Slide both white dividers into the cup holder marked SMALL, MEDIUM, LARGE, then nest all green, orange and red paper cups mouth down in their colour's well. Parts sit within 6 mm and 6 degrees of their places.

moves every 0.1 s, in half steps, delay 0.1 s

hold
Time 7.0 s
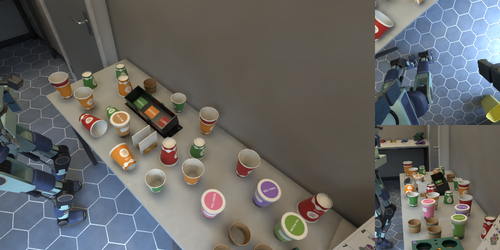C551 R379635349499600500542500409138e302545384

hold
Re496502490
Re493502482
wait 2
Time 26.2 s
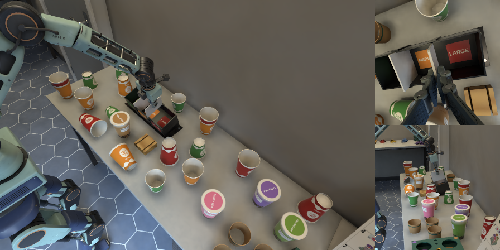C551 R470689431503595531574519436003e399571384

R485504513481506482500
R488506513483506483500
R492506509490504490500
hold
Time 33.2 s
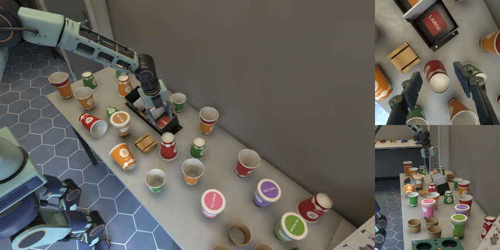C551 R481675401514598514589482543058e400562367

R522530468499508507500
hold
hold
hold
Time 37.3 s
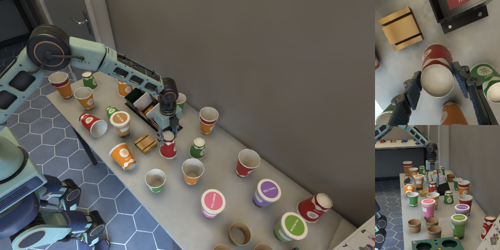C551 R489694390500600501575499566057e417577371

R482402524510480490500
R473404540511476488505
R463408556511472486500
R458420565512470484500
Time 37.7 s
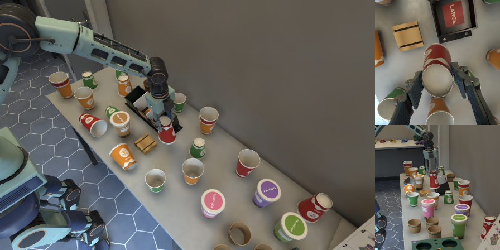C551 R484673398509599509561487578061e404563365

R454438575511472486497
R454454583508478486500
R514516477497506503500
hold
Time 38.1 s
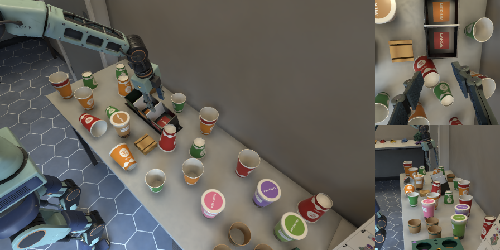C551 R477666408515598514551480584058e396558363

hold
hold
R497498503500502500500
hold
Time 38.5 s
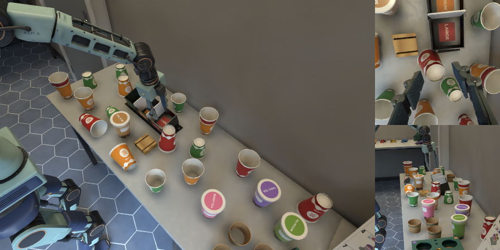C551 R480668404513598514554481582058e399559363

R501500499
hold
hold
hold
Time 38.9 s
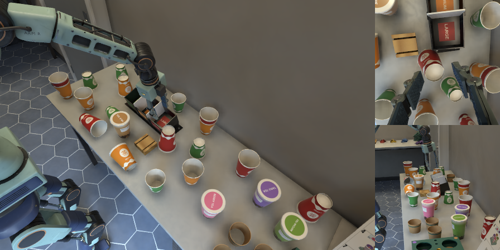C551 R480668403513598514554481582058e399559363

hold
hold
hold
hold
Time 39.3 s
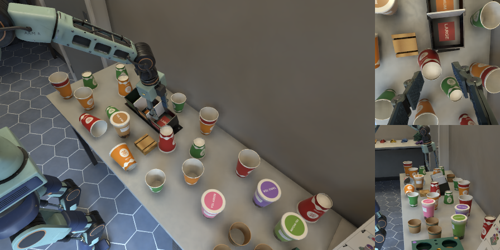C551 R480668403513598514554481582058e399559363

hold
hold
hold
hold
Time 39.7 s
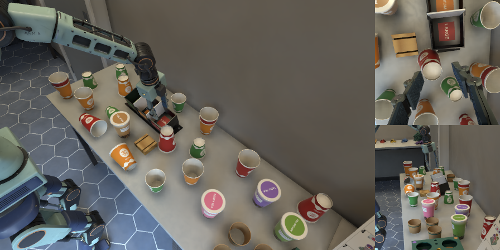C551 R480668403513598514554481582058e399559363

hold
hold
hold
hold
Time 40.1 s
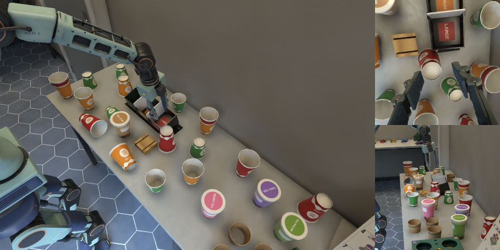C551 R480668403513598514554481582058e399559363

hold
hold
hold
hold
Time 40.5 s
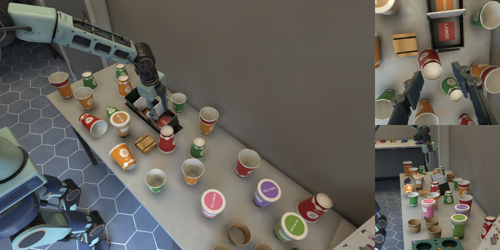C551 R480668403513598514554481582058e399559363

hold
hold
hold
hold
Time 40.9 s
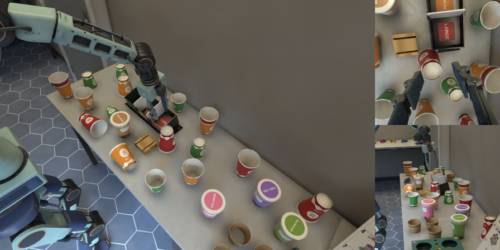C551 R480668403513598514554481582058e399559363

R503496497
R508496494499500501520
R518524487496500504500
R525560482495500509529
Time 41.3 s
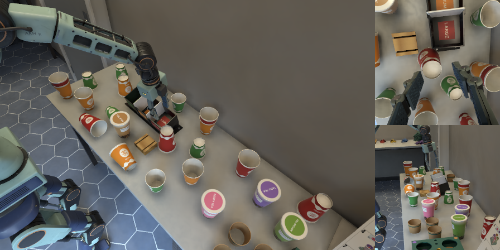C551 R481668402512598513555482582063e399560363

R526586481490502513500
R524592481488504516500
R514578488490502513500
R507554496494500506500
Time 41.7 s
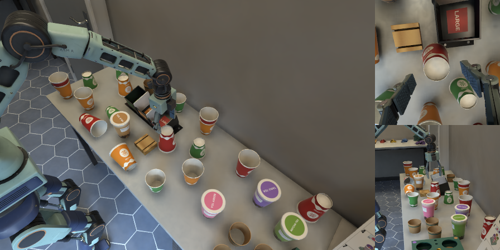C551 R487687398501600505557496582088e414574368

R501526499499500501500
hold
hold
hold
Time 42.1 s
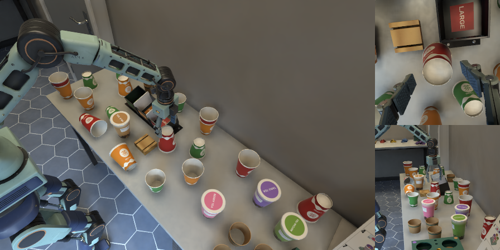C551 R487691398500600504557497582088e416576369

R500514500
R503530500499500501500e510518512
R503540500e513522512
R501540501e514520508
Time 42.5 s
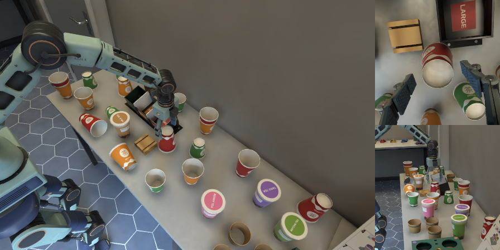C551 R487696398499600504557497582088e418579371

R499530499e510514504
R500518500500502500470e506508503
R500508500e501504501
R500504500e500502500
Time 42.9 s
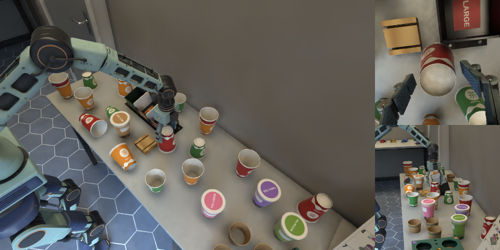C551 R487701398499600504558498581079e420581371

hold
hold
hold
hold
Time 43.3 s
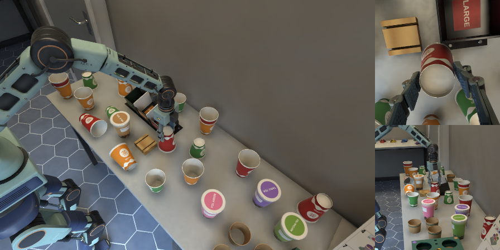C551 R487701398499600504558498581061e419581371

hold
R500500500500500500497
hold
R501500499
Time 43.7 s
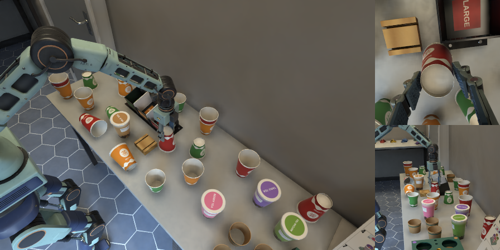C551 R487701398499600504558498581059e419581371

R508492494
R515476490
R520448488501498499500
R518420493504496496500
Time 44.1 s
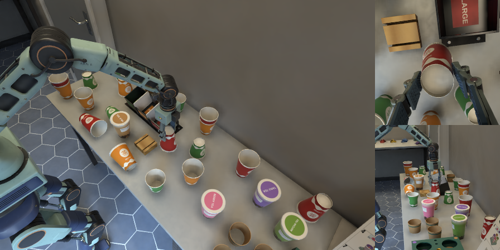C551 R490695396499600504557497582058e419579369

R502404507507496493500
R482400522505496491500
R464408540507494490500
R450418555507494490500e432444499
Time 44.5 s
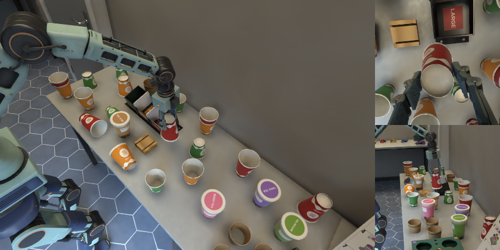C551 R489677399505600508555490583058e412571366

R441436565507494490500e432452504
R438456574508492488500e436462503
R446488568508492488500
R462514557507494490500
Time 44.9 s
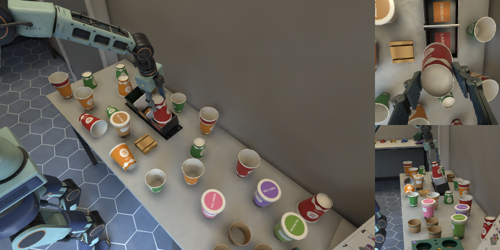C551 R475665416515598516548479585058e395559366

R481530537504496496500
R496534518503498497500
R502522507
hold
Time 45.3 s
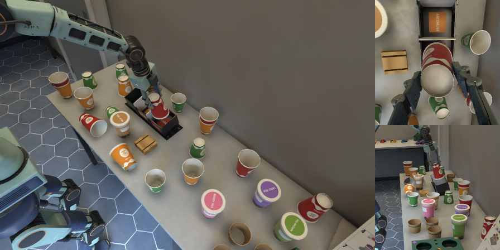C551 R473671421518597518546476586058e395560368

hold
hold
R506524503
R510550510
R516576515
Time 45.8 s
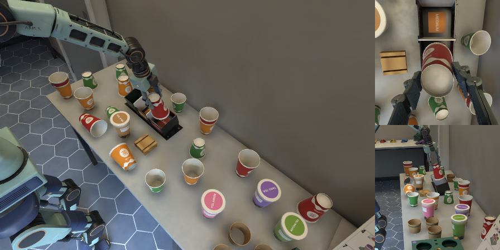C551 R473672421518597518546476586058e396560369

R516588518
R513580515
R512560511
R507538507
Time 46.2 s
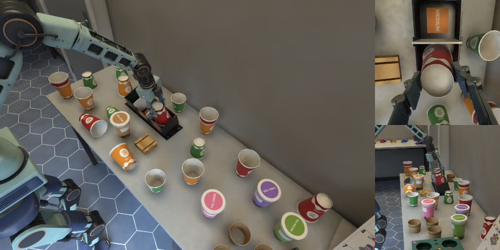C551 R476691425517597518546476586058e406570375

R503520503
R501508501
R501504501500500500518
R501504501
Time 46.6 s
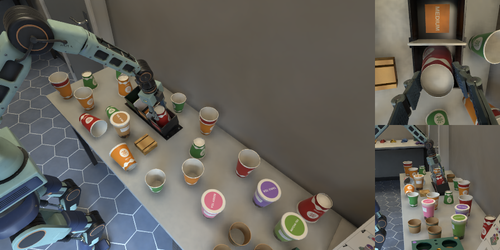C551 R477696426517597518546476586058e408572376

hold
hold
R500500500
hold
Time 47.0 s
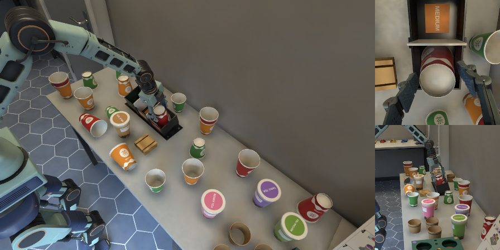C551 R477696426517597518546476586076e408572376

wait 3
R497484497
R493466493
R487448493
R477442501e463468492
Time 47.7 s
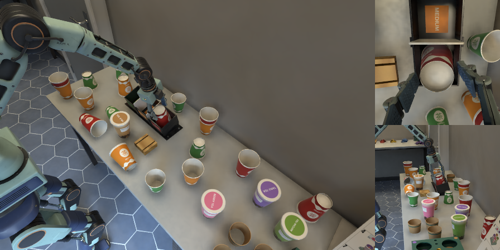C551 R476689425517597518546476586076e405568374

R458458529499496499500
R439482558497492497503
R430496577493486493500
R430500579490478490505
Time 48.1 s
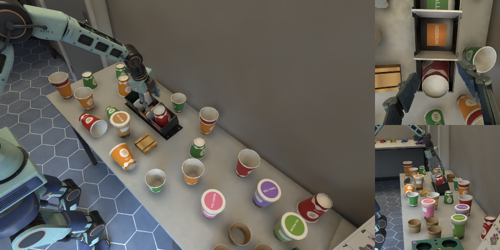C551 R464683436519597517539477589079e395565379

R431502578490476490500
R431506581488474489500
R431508581488474489500
R433508579487474490505e453520552
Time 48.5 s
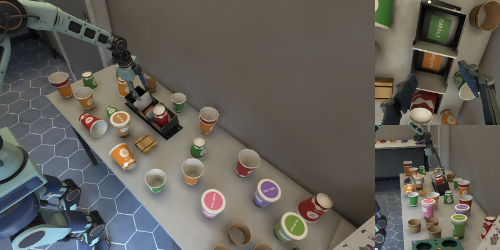C551 R452684451524596513522482596081e388566386

R432508577487474490500
R434510578488476489500
R433512579487476490500
R433514579488474492503
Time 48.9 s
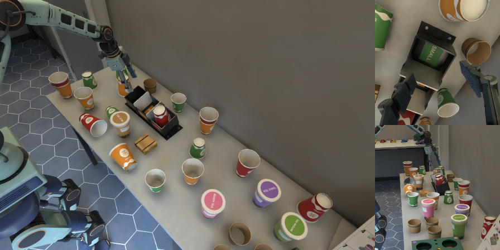C551 R435686470529595508500492600086e377574400

R433516579488474492500
R434518578488476492500
R438522576491484495500
R445528569
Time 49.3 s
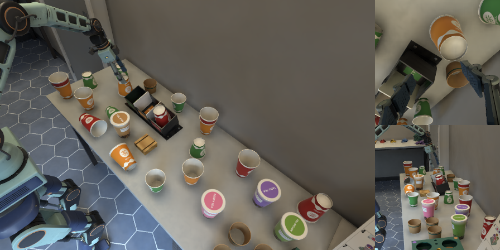C551 R421690488533594504484501599089e370585411

R468528542
R492524514
R503512503
hold
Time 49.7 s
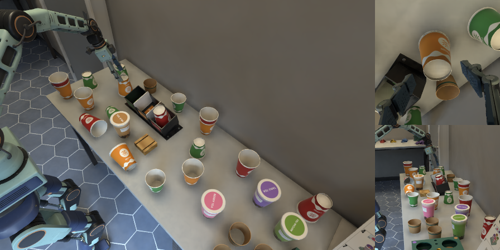C551 R418695493533594504483501599089e369591415

hold
hold
R506514500
R510530501e496518510
R510542501e499524513
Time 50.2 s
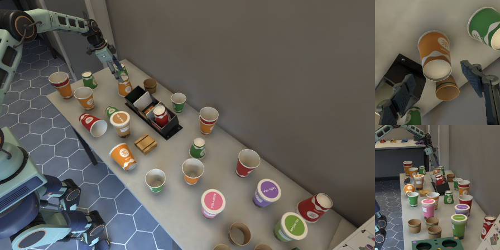C551 R418696493533594505483501599089e369591415

R507542501
R508530500
R504518501501500499469
R500510500
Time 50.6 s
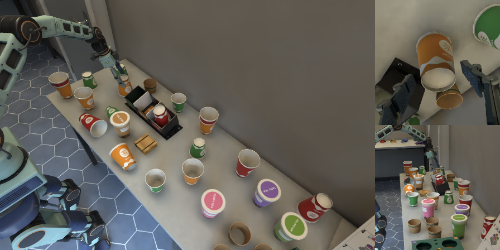C551 R420705494533594505483501599089e370597418

R500506500
hold
hold
hold
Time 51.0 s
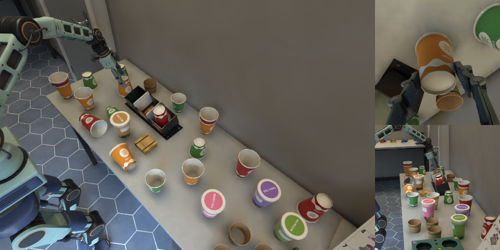C551 R420706494534594505483501599064e370597418

hold
hold
hold
R500488500
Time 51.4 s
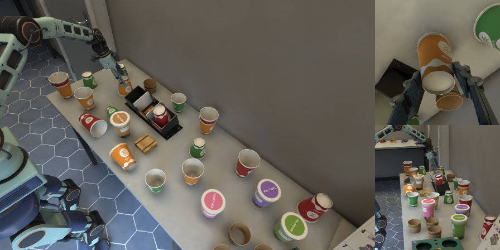C551 R420706494534594505483501599060e370597418

R499470499
R499440499
R499418499
R503404497500504500500
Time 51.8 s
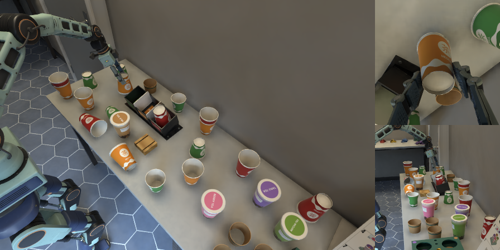C551 R420697493534594505483500599059e369590415

R507406490501510499500
R520418467506518497500
R534436444508524497500
R548452427508526497500
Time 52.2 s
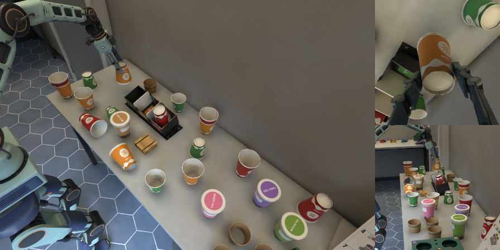C551 R423678488536593505493497600059e368579407

R553466418506526497500
R555476414506526497500e495456459
R555482414507526496500
R555490414507524496500
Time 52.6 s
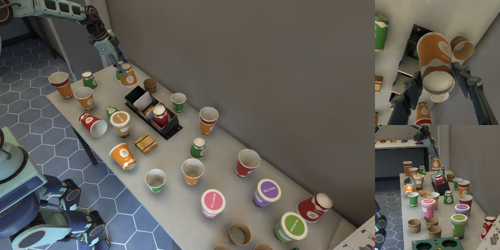C551 R433671473539592504510492599059e368570399

R559494412507524496500
R559500412507526496500
R557504414508526494500
R555512422511528494500
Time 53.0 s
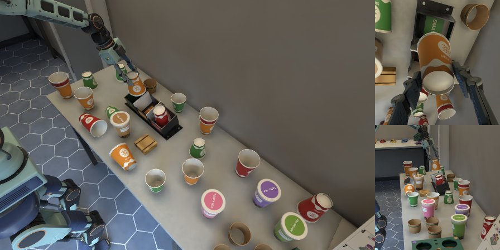C551 R445670453542591502528485595059e369563391

R547518437511528494500
R530522463507520496500
R512520490503510497500
R503512500
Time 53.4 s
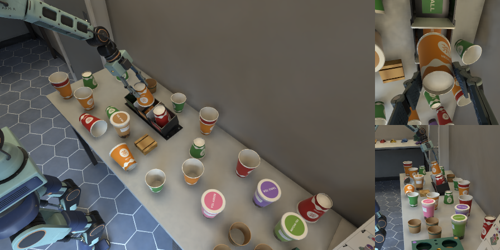C551 R455674439546589501545476586059e370562389

R500504503500502500500
R500500500
hold
R499504501
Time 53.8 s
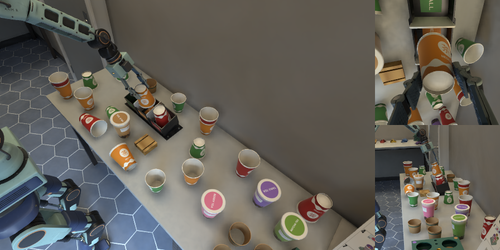C551 R455675439546589500546476585059e370562390

R503522506
R507546510
R513572515e514542546
R516590518e518554553
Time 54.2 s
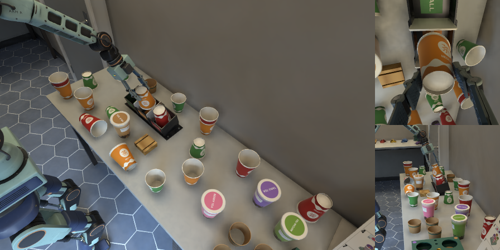C551 R456682441546589500546476586059e372568396

R516582515e519552546
R513562512e515542534
R506536508
R502520504
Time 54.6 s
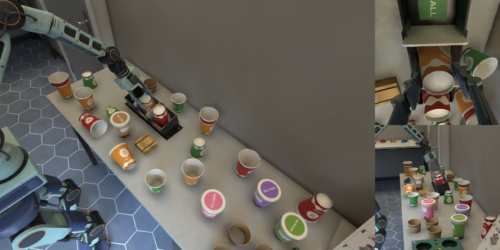C551 R459697444546589499546476585059e375576403

R501510501
R500506500500500500515
R500502500
R500502500
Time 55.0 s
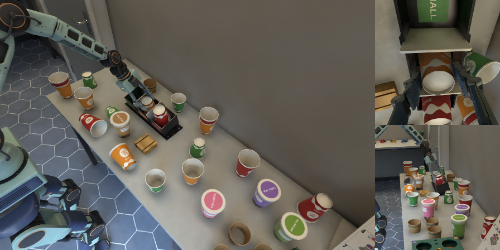C551 R459700445546589500546476585065e376578405

hold
hold
hold
R496484499
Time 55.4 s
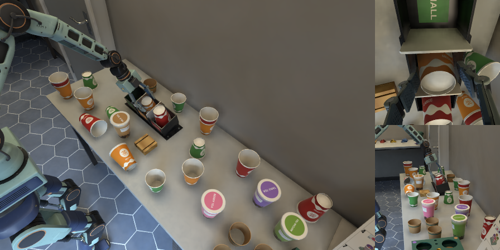C551 R459700445546589500546476585074e376578405

R491468495
R487446490499498501500
R488432486497498503500
R511436474493496504500
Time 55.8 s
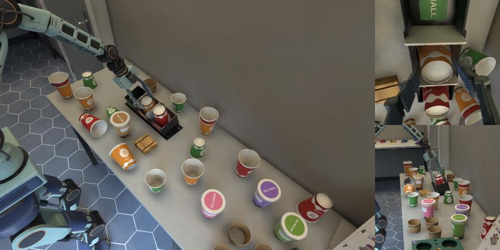C551 R457689443546589500545477586074e374571398

R540456461489494509505
R565476449488492510500
R578488442489492509503
R581498439490494507500e560510480
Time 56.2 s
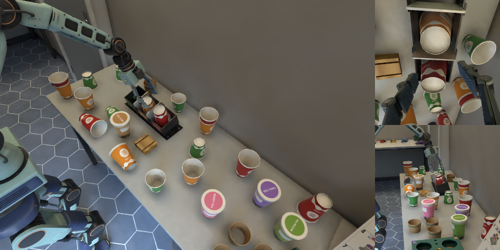C551 R469683432540591494542487590078e384568391

R582504437492494509500e562516482
R583510439492494509500
R583514439492494506504
R582518440493494504500
